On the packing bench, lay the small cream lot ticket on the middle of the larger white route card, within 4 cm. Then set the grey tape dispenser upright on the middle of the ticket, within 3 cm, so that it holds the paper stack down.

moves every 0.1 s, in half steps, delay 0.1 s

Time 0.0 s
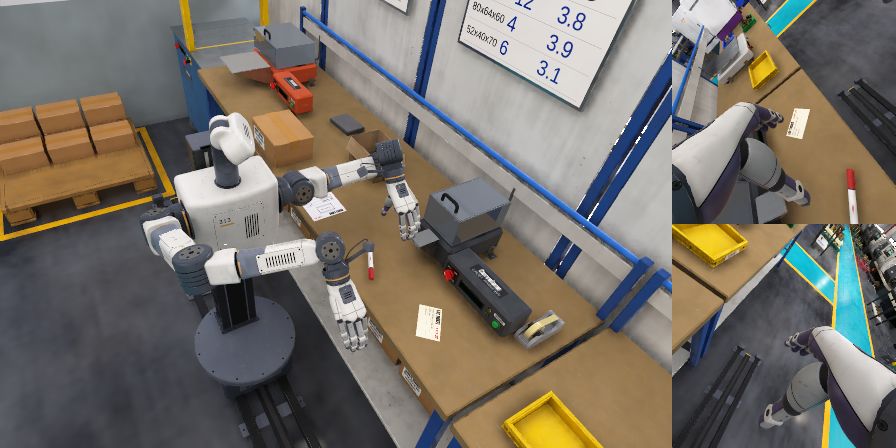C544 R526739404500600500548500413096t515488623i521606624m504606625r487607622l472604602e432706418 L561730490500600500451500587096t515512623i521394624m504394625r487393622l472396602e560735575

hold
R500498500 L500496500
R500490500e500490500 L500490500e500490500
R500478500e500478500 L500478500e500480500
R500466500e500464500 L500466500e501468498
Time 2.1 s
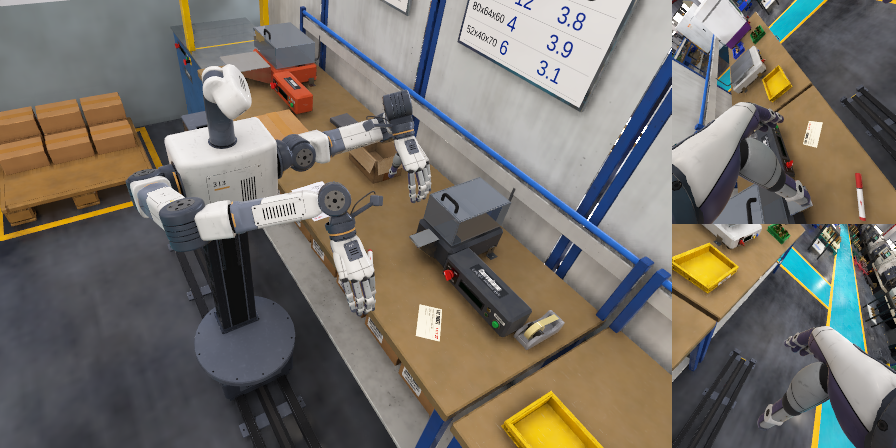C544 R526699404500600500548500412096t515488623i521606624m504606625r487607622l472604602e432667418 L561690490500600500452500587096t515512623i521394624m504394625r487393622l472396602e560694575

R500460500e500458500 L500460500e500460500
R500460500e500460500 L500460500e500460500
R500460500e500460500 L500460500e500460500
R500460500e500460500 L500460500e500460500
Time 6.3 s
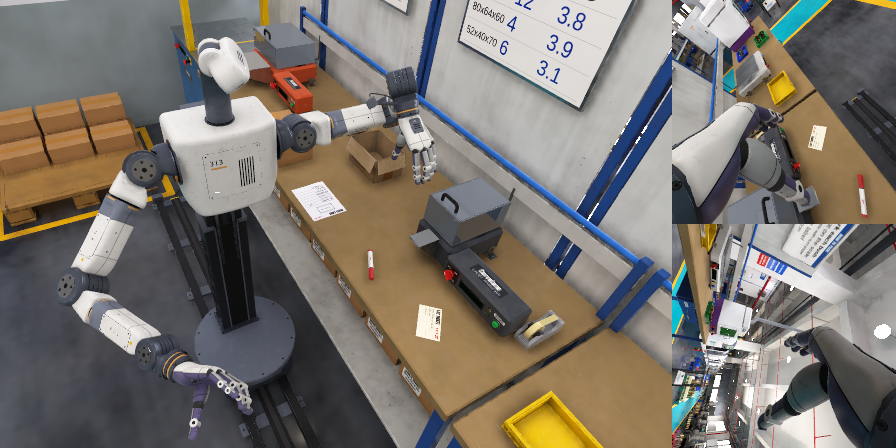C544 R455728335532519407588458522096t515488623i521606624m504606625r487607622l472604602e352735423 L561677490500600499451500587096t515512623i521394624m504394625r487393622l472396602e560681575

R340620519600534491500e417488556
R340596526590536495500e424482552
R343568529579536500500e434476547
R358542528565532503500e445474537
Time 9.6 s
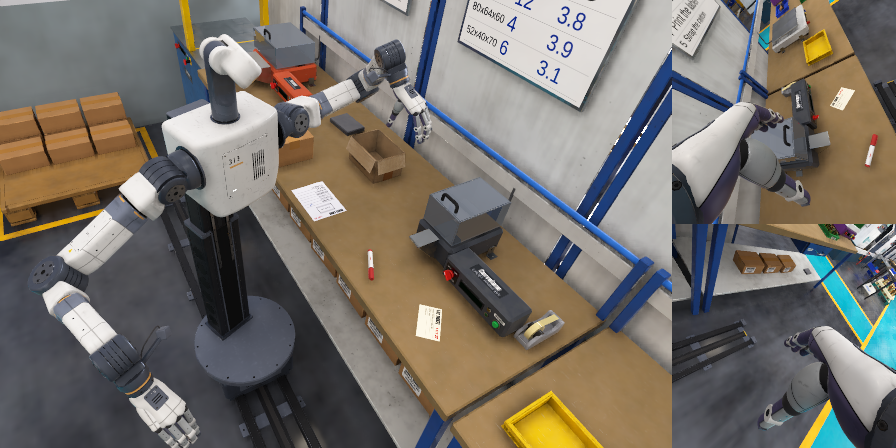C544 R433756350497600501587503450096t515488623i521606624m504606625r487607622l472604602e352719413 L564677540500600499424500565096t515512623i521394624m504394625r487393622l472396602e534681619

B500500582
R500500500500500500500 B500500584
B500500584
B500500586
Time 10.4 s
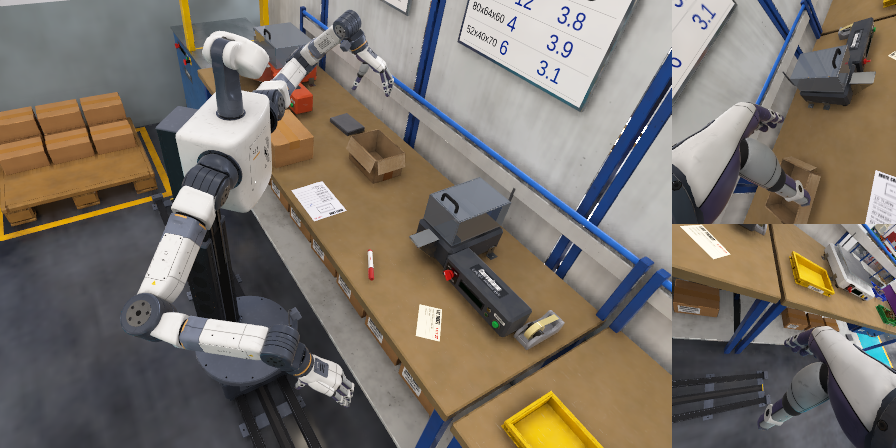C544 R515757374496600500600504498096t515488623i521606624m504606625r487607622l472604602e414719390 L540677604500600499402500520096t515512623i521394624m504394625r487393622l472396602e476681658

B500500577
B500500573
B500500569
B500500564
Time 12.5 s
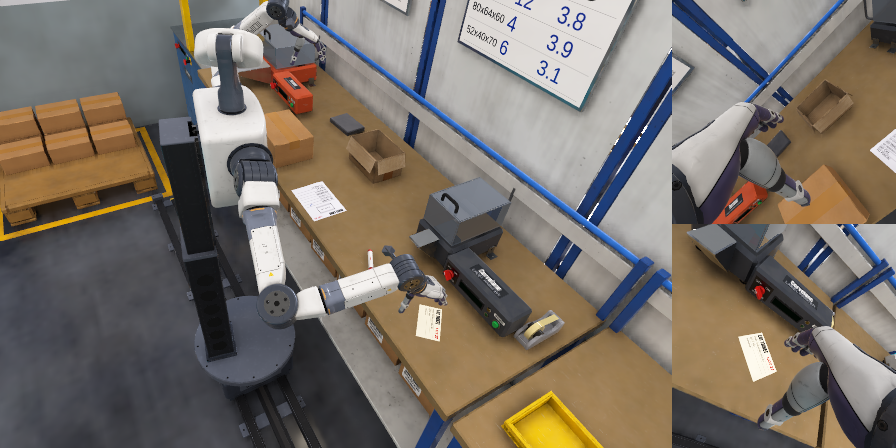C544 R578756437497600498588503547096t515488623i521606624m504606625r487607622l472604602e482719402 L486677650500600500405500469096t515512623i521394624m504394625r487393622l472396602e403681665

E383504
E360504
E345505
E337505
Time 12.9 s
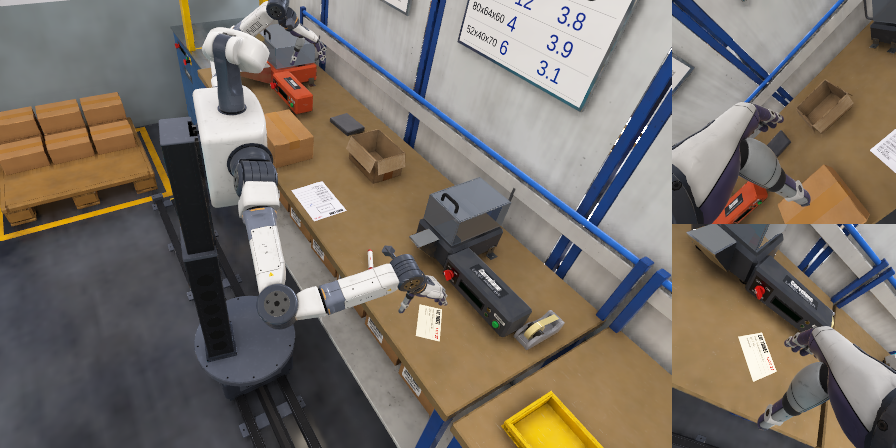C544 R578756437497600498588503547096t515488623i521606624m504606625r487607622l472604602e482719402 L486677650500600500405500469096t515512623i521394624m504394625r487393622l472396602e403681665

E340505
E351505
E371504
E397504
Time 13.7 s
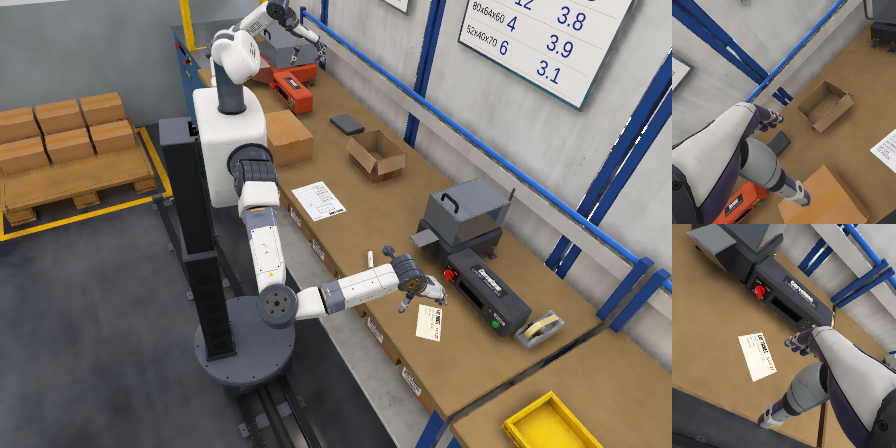C544 R578756437497600498588503547096t515488623i521606624m504606625r487607622l472604602e482719402 L486677650500600500405500469096t515512623i521394624m504394625r487393622l472396602e403681665

hold
hold
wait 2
R503532506
R506564515
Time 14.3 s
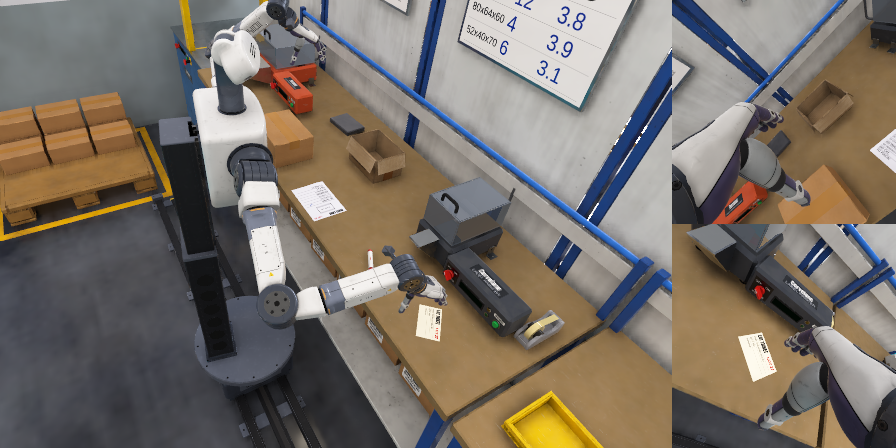C544 R578757437497600498588503547096t515488623i521606624m504606625r487607622l472604602e482719402 L486677650500600500405500469096t515512623i521394624m504394625r487393622l472396602e403681665

R508584519500498500500
R510584517
R510584517
R508584517500498500500
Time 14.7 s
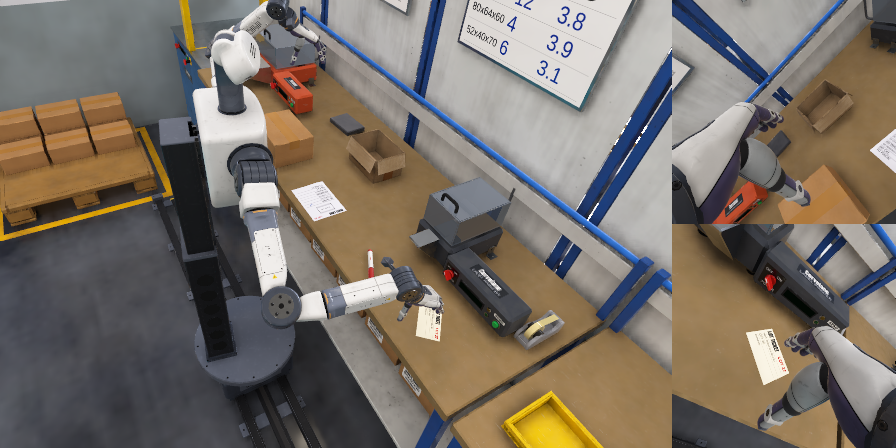C544 R580773441497600498588504548096t515488623i521606624m504606625r487607622l472604602e482725405 L486677650500600500405500469096t515512623i521394624m504394625r487393622l472396602e403681665

R508582517
R506576515
R505548511
R502520504
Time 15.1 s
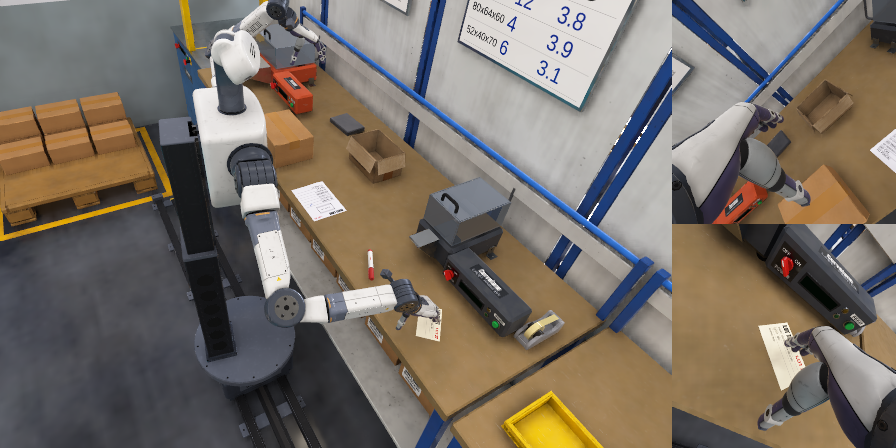C544 R581789444496600498587504549096t515488623i521606624m504606625r487607622l472604602e484732411 L486677650500600500405500469096t515512623i521394624m504394625r487393622l472396602e403681665

hold
hold
hold
Rt505503501i500503499m500501500
Rt534524502i501513494m500508499r500503499
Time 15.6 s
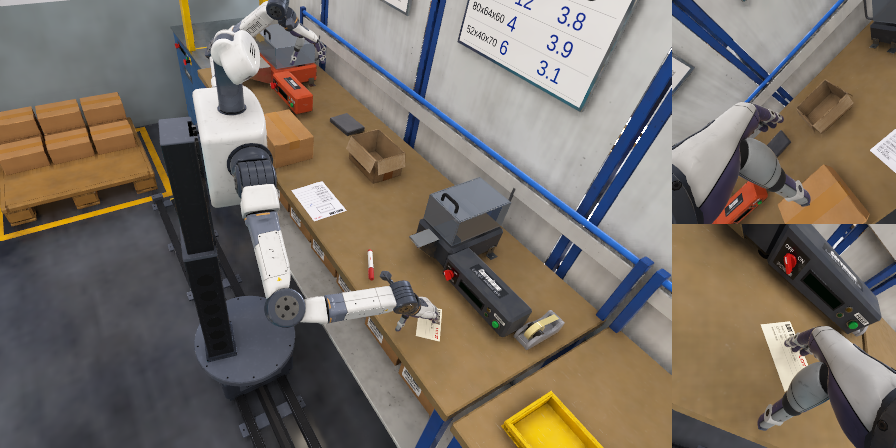C544 R581790444497600498587504549096t515488623i521606624m504606625r487607622l472604602e484734412 L486677650500600500405500469096t515512623i521394624m504394625r487393622l472396602e403681665

Rt556554489i503522488m500520496r499512496l498504497
Rt551579468i505531477m500537484r497524488l494507495
Rt513585454i504524480m500535480r496527484l491513489
Rt483563463i502513488m501518487l491515486
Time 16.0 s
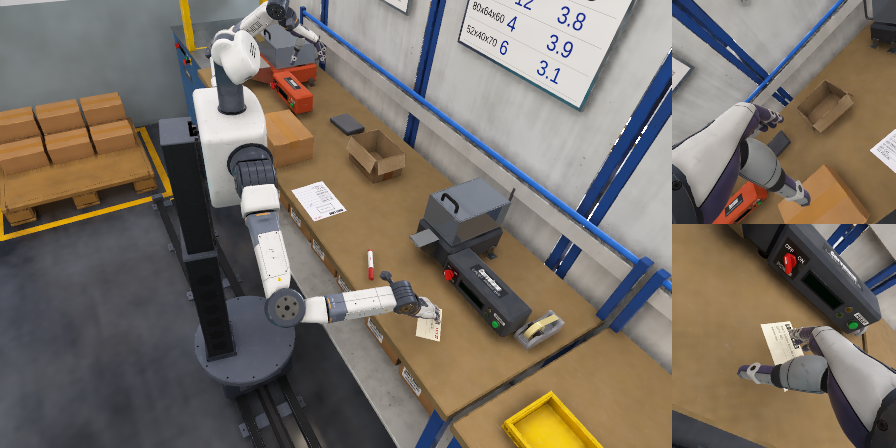C544 R581790444497600498587504549075t574540612i524629612m504630620r486621616l470606601e484734412 L486677650500600500405500469096t515512623i521394624m504394625r487393622l472396602e403681665

Ri501505494m501509491r498510491l494511490
Ri501503496r499507492l497506493
Rt493504499i501503496r499506494
R494514497505498492500i501503496l499502497
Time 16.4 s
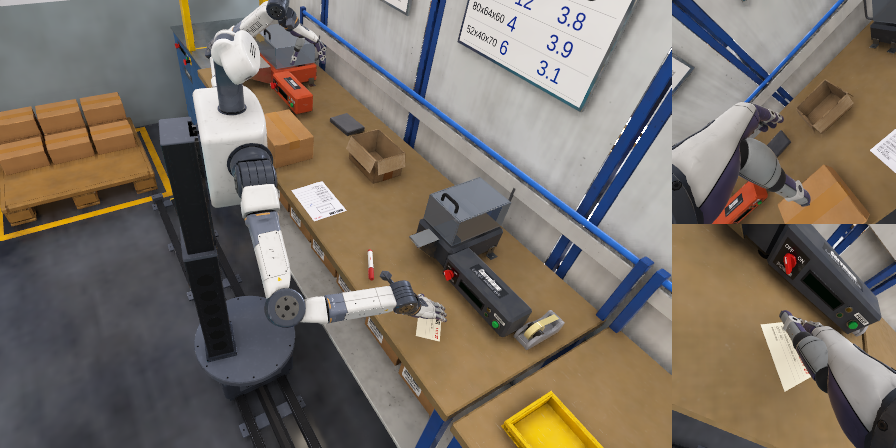C544 R581790444497600498587504549029t559602575i526640602m505652603r483641601l461620589e484734412 L486677650500600500405500469096t515512623i521394624m504394625r487393622l472396602e403681665

R487542493512498481500t498501500r500501499l499502497
R479566488517500472500t501500500i500503496
R477572486518500468500l500501499
R481566488513502473500
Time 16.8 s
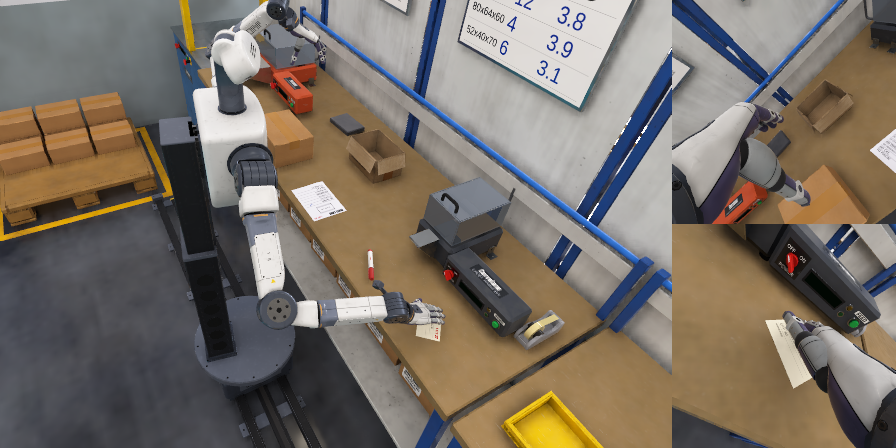C544 R580797444508600505587491549028t556604575i527640601m505653602r482645598l460622586e477738413 L486677650500600500405500469096t515512623i521394624m504394625r487393622l472396602e403681665

R491558493t499500500
R498540498502500496500
hold
Ri500502498
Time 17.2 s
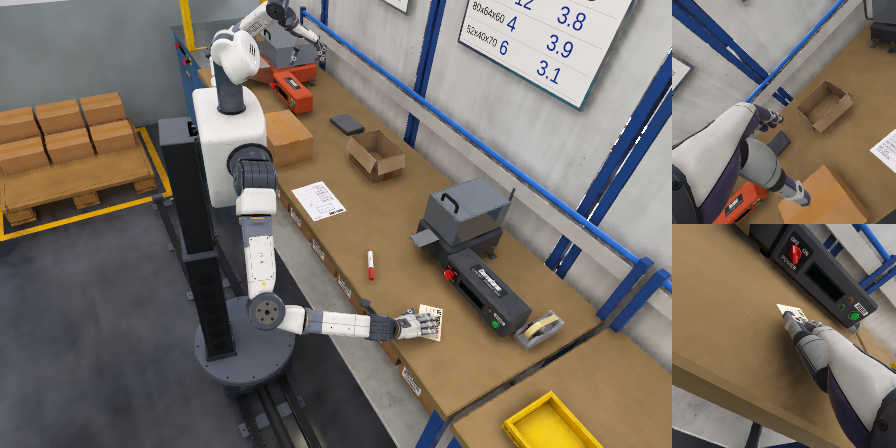C544 R578807442521597511585476548030t555604574i526642599m505654601r482645598l460623585e471744418 L486677650500600500405500469096t515512623i521394624m504394625r487393622l472396602e403681665

Ri501502498m499499502
Ri501501498m499498502
R494506497i501501498m499497503
R473506485m499497504
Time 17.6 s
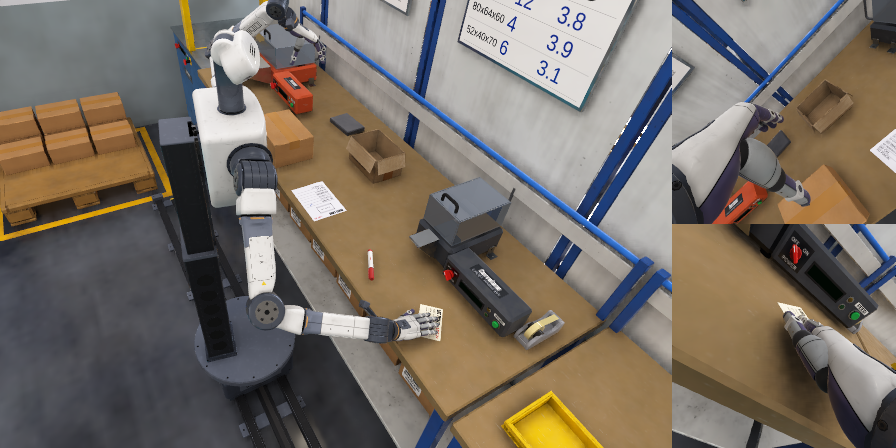C544 R578808442521597512585476548031t555604574i527644597m504655600r483645597l460623585e470745418 L486677650500600500405500469096t515512623i521394624m504394625r487393622l472396602e403681665

R449506470i500500499
R434504463i500501498m500496505
R430504460i500500498
R430506460i501501497
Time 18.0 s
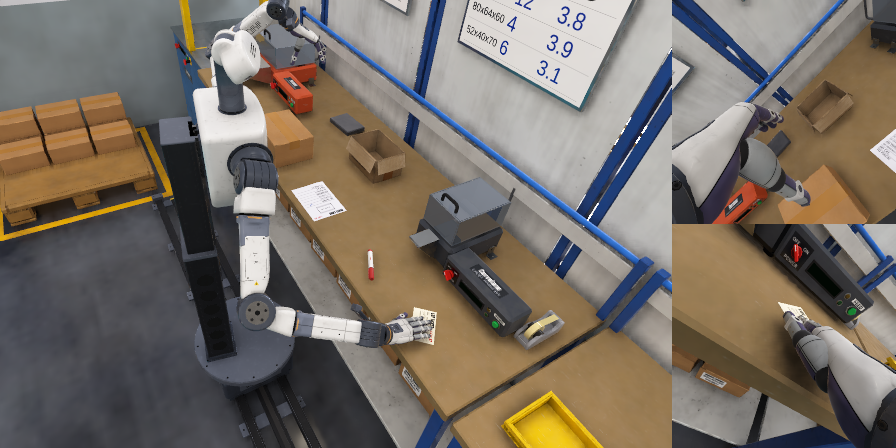C544 R568808437522597511585476548031t555604574i526644597m504655600r483645597l460623585e460742415 L486677650500600500405500469096t515512623i521394624m504394625r487393622l472396602e403681665

R430506460i501502496m500496504
R430506460i501502495
R434506463i501502495
R456504477i501503494m500495505
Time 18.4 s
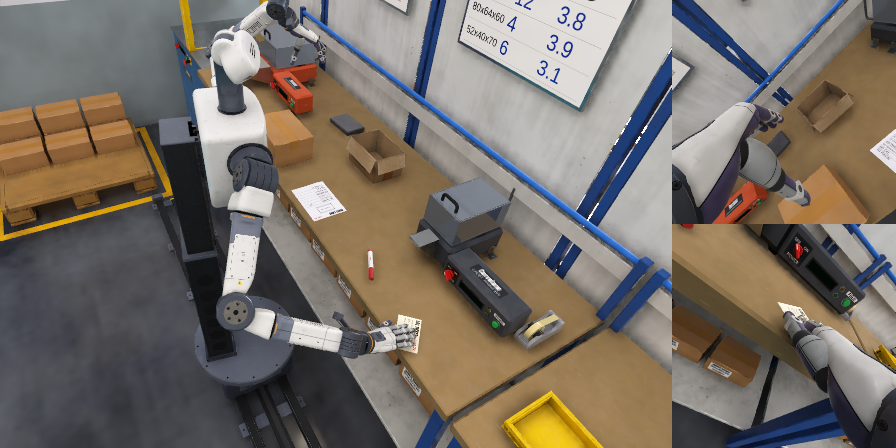C544 R557808430522597511585476548031t555604574i527644596m504655600r483645597l460623585e451740414 L486677650500600500405500469096t515512623i521394624m504394625r487393622l472396602e403681665

R481504492i501504492m500495506
R496504500i500504494m500495506
Ri500501499
Rm500494506
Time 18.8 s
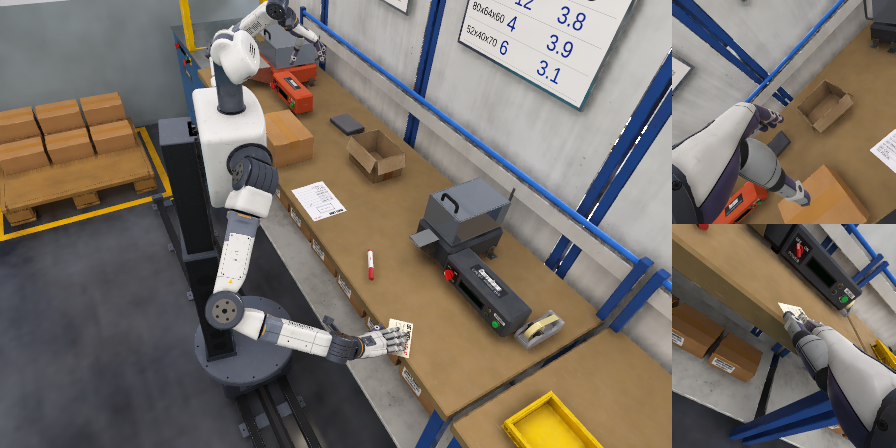C544 R551808427521597511585476548032t555604574i527646593m504655600r483645597l460623585e446740414 L486677650500600500405500469096t515512623i521394624m504394625r487393622l472396602e403681665

R502496504i500499500m500494507
R509478507m500494507r499499501
R517460508497500506500i500498503m500494506r500499501
R523446507495500512500
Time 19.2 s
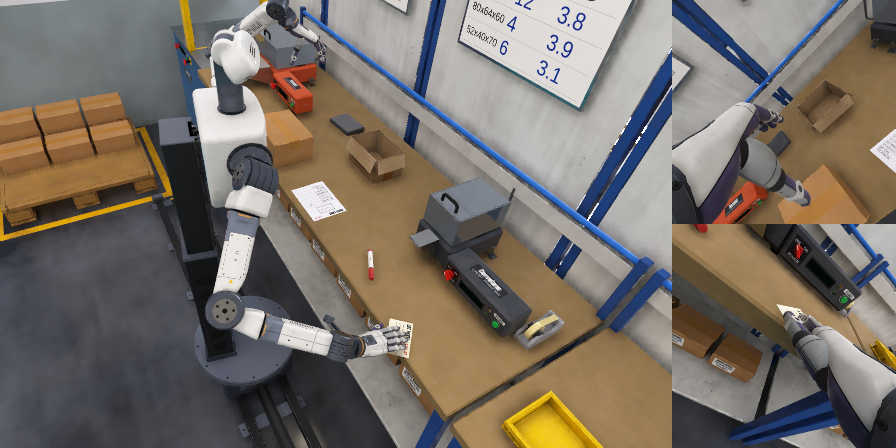C544 R552806427521597511585476548030t555604574i527645594m504651604r482645598l460623585e446738413 L486677650500600500405500469096t515512623i521394624m504394625r487393622l472396602e403681665

R523442507490500515500m500503497r500501499
R524440505490500515500m500505495r500501499
R518454504493500511500
R510474501m500502498
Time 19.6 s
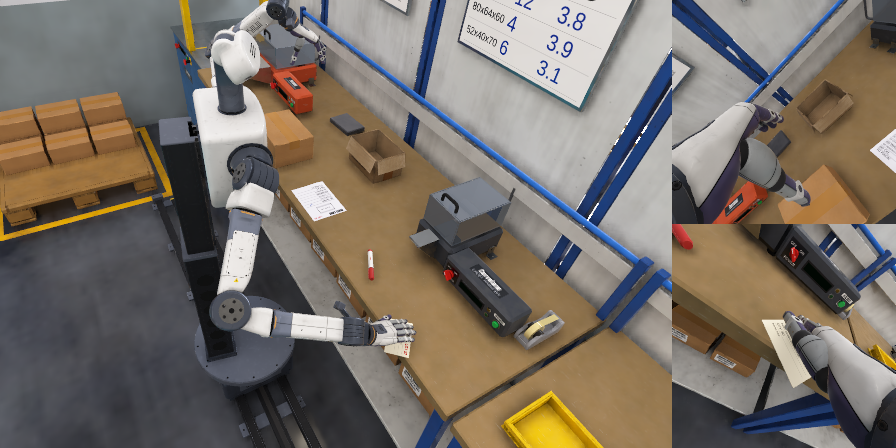C544 R556795428512599506586486548029t555604574i527644597m504651604r482645597l460623585e452729405 L486677650500600500405500469096t515512623i521394624m504394625r487393622l472396602e403681665

hold
hold
hold
R500502500500500502500i500501498
Rt511492504i499497504m500498502r500499501
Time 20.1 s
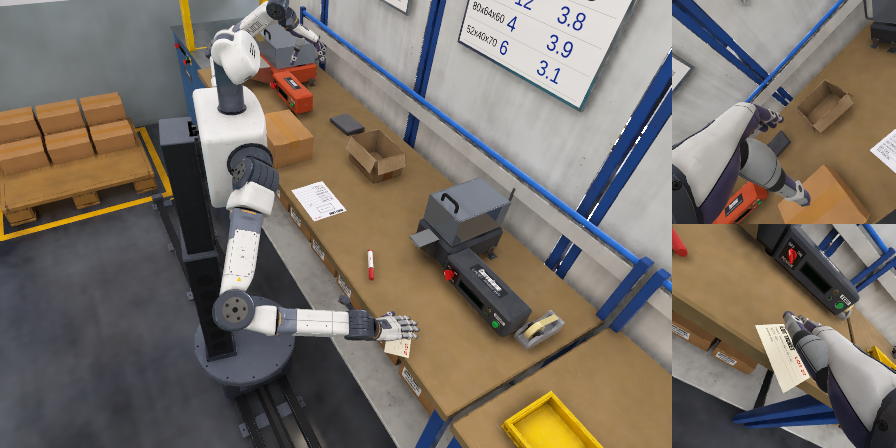C544 R557792428510599505587489549030t555604574i527644597m504653602r482645597l460623585e454726403 L486677650500600500405500469096t515512623i521394624m504394625r487393622l472396602e403681665

R502500500t523468520i497485514m500490509r501494506l500499501
Rt514438538i495473521m500475518r503482515l503497504
Rt478416544i496474518m500462518r504477517l507491511
Rt441416529m500467512r504473515l510485514
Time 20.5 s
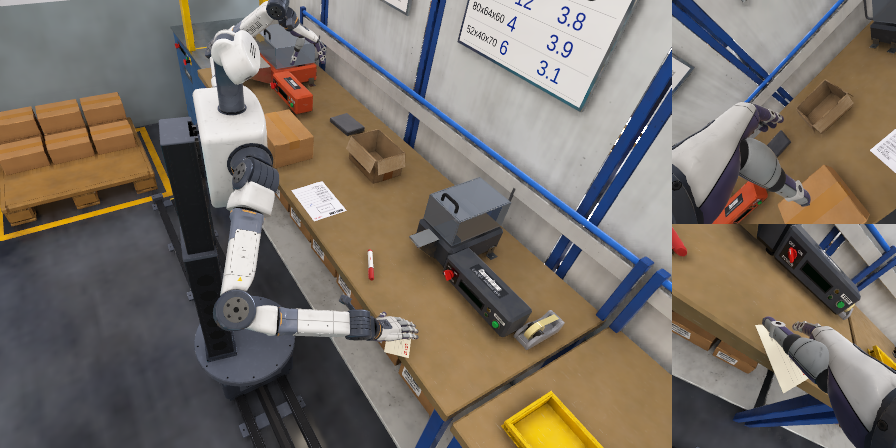C544 R557792428509599505587490549047t577572595i524628612m504641613r484637605l461622587e455726403 L486677650500600500405500469096t515512623i521394624m504394625r487393622l472396602e403681665

Rt451447510i499488506m500480505r502481509
Rt470474498r501488505l504494505
Rt488491497l502496503
R500500500502500498500t494500500i499494502m500495500r500493501l501494504
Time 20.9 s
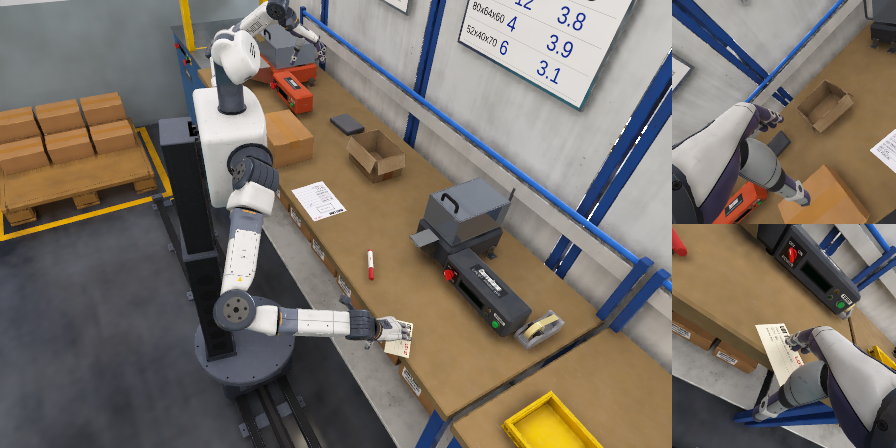C544 R557792428509599505587490549096t521492624i522608623m504607625r487609621l471607600e455726403 L486677650500600500405500469096t515512623i521394624m504394625r487393622l472396602e403681665

R500506500507500487500t497507502i499496501m500497500l501495503
R500514498515500475500t499507501i500497501m500496500r500496500
R498518496517500470500i500495500m500495500r500495500l501496502
R501518494518500468500t500502499i500494500m500490500r500495500l500496502
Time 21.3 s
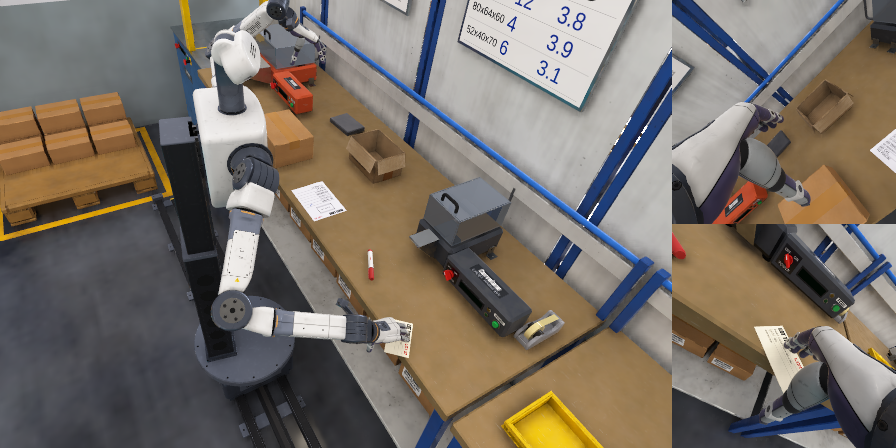C544 R557793428517598510585480548093t515495625i521602625m504603625r487602622l472601604e451731406 L486677650500600500405500469096t515512623i521394624m504394625r487393622l472396602e403681665

R502518496518500468500t500503500m500495500r500495500l500496502
R502518496518500468500t500505500i500491500m500491500r500490500l500496502
R502514496518500468500t500505500i500495500m500495500r500495500l500496502
R503512494520500468500t500509500i500490500m500491500r500491500l500491502
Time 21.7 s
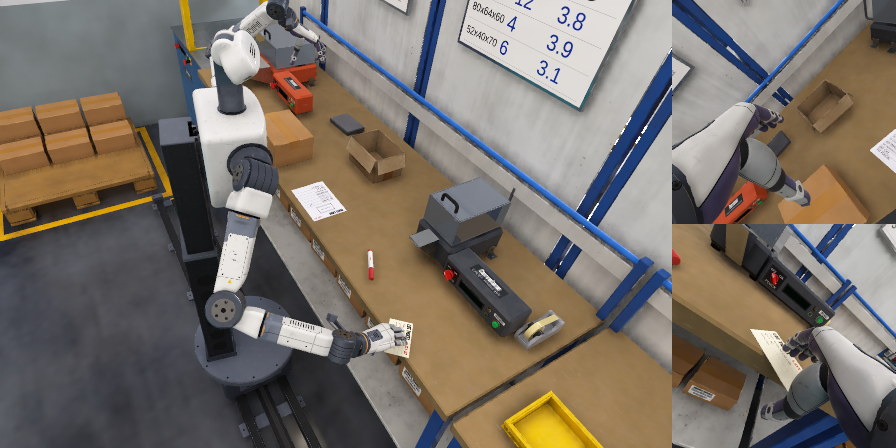C544 R558796428538590521578456544080t515499625i521594625m504594625r488594622l472595607e445745419 L486677650500600500405500469096t515512623i521394624m504394625r487393622l472396602e403681665

R502508496517500470500t500510500i500495500m500495500r500495500l500491502
R503506494517500470500t500511500i500491500m500490500r500490500l500489501
R503506494518500468500t500510500i500490500m500490500r500490500l500495500
R505506494518500468500t500506500i500495500m500497500r500493500l500497500
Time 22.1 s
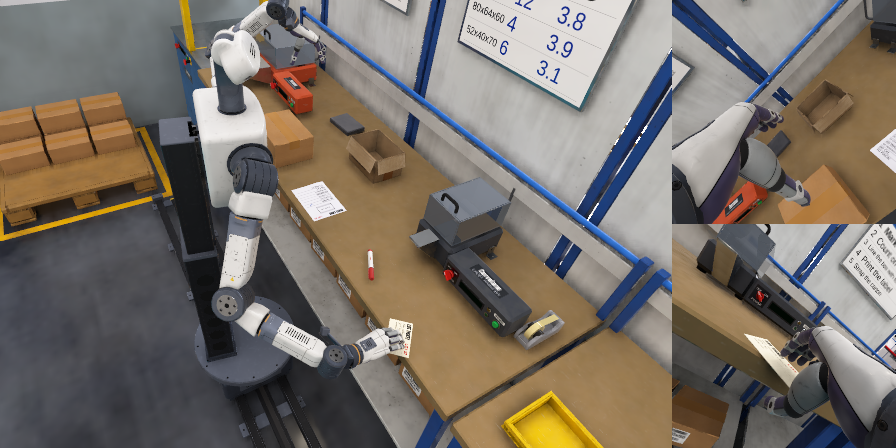C544 R560797427557576532566435537059t515511625i521584625m504584626r488585622l472583610e447755433 L486677650500600500405500469096t515512623i521394624m504394625r487393622l472396602e403681665

R504506496517500470500t500501500i500497500m500496500r500496500l500497500
R505504494519500470500t500510500i500489500m500489500r500490500l500490500
R505506494520500468500i500488500m500488500r500488500l500489500
R505506494517500470500t500511500i500492500m500494500r500495500l500491500
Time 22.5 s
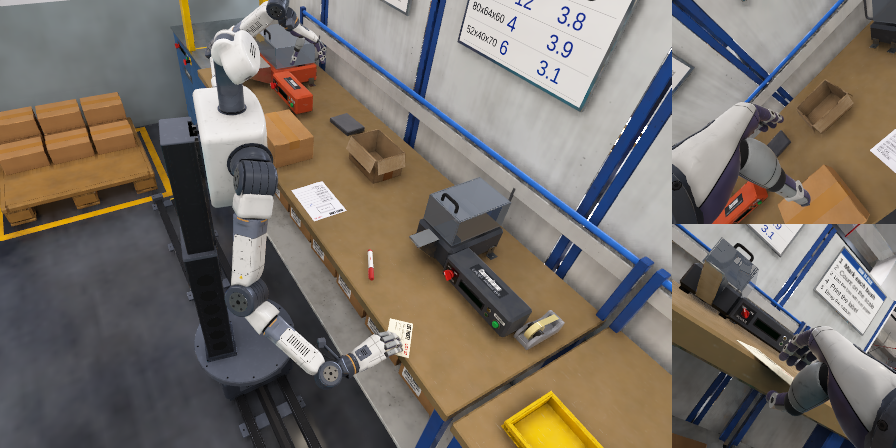C544 R561798426572556540549417527042t515518625i521575626m504575626r488575622l472576610e456761440 L486677650500600500405500469096t515512623i521394624m504394625r487393622l472396602e403681665

R504504496510500481500t500504500i500495500m500495500r500496500
R502500498t500503499i500497499m500498499
Rt500509498i500494499m500495499
Rt500504500i500495500m500495500r500495500l500494500
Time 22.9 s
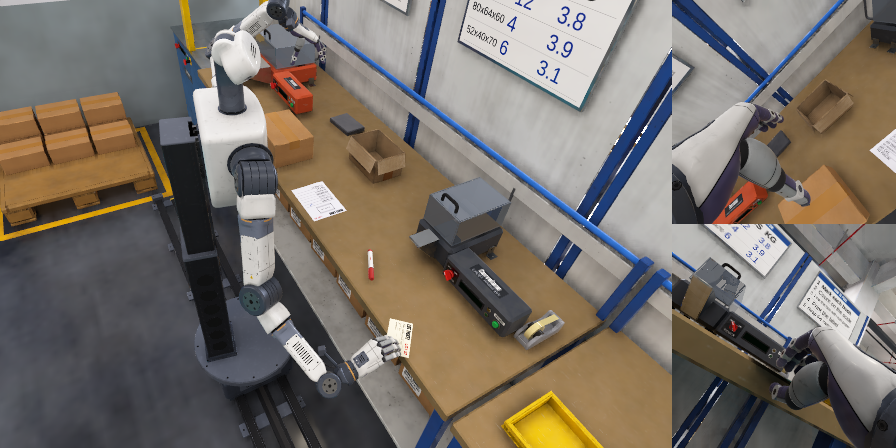C544 R562798426579542544536409520023t515528625i521565625m504566625r488566622l472568610e464761442 L486677650500600500405500469096t515512623i521394624m504394625r487393622l472396602e403681665

Rt500502501i500497501r500495500
Rt500501500i500496500m500496500r500494500l500494500
Rt500504500i500495500m500495500r500494500l500494500
Rt500504500i500495500m500495500r500494500l501494500
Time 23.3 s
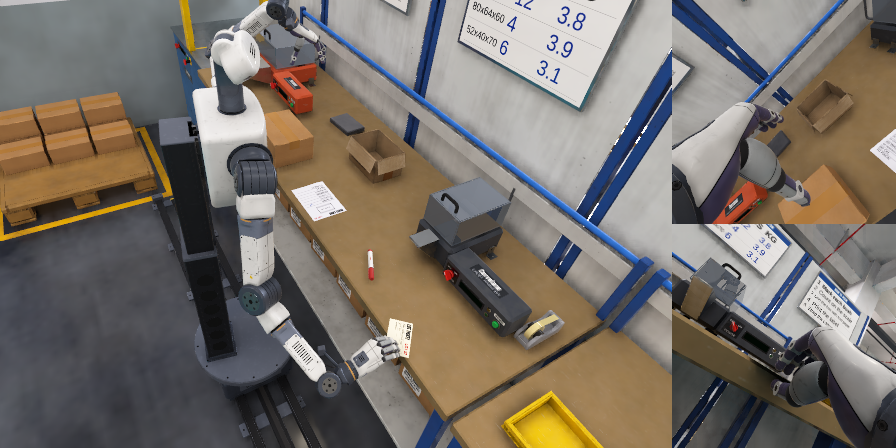C544 R562798426579542544537409521011t515533624i521559625m504560625r488560622l472561610e464761442 L486677650500600500405500469096t515512623i521394624m504394625r487393622l472396602e403681665

Rt500504500i500495500m500495500r500494500l501493499
Rt500504500i500494500m500495500r500494500
Rt500504500i500496500m500495500
Rt500506498i500495498m500498499r500495499l500497500
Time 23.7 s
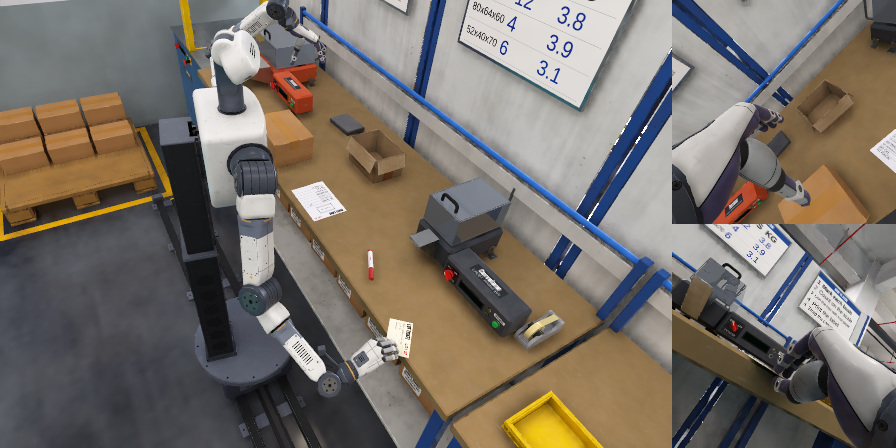C544 R562798426579542544537409521003t515537624i521554626m504555626r487553622l473553609e464761442 L486677650500600500405500469096t515512623i521394624m504394625r487393622l472396602e403681665

Rt502520492i499489495m500495497
Rt504532484i499482491m500492495r501495497
Rt504533482i499480490m500490494r502493497
Ri500478490m501489494l500499500
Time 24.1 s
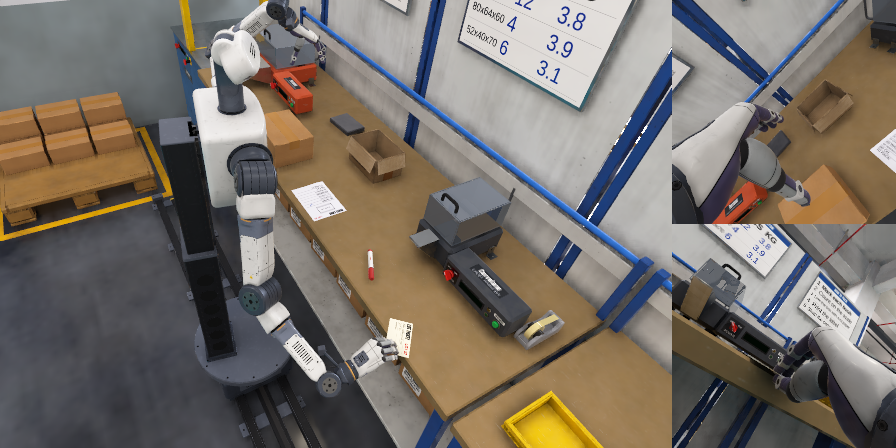C544 R562797426579542544536409521000t515541623i519553626m504554625r487551622l473551609e464761442 L486677650500600500405500469096t515512623i521394624m504394625r487393622l472396602e403681665

Ri501478489r501494497
R502494500e488498495
R508470505
R511448507
